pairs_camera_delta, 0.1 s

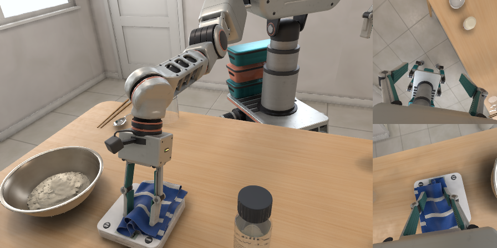R -98 191 630, -9 98 18, -91 -15 37, 53. L 581 -265 847, 7 85 52, -93 24 -28, 144. Camera 534, -7 -85 -52

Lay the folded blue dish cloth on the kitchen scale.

R: position x=-8 y=+3 z=+6 grip=+33 | L: position x=-1 y=+0 z=-1
